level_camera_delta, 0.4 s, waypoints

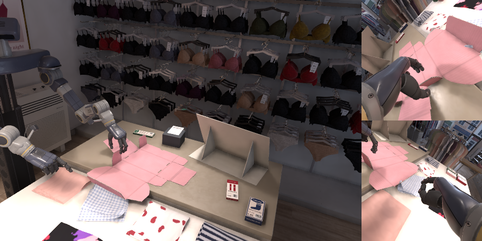R -489 692 905, 19 96 20, 96 -14 -23, 0, tips 33 78 95, 29 110 122, 6 40 64, -9 37 59, -22 38 55. L -293 729 1181, 0 100 0, -86 0 50, 58, tips 15 -11 124, 24 -83 125, 6 -85 125, -10 -40 66, -22 -39 60. Base. Camera 820, 3 41 91, 100 -7 0

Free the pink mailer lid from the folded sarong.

R500500500t500500500i500500500m500500500r500500500l500500500 L497539499500500500479t500490500i500511500m501511500r500500500l501501499 B500500500
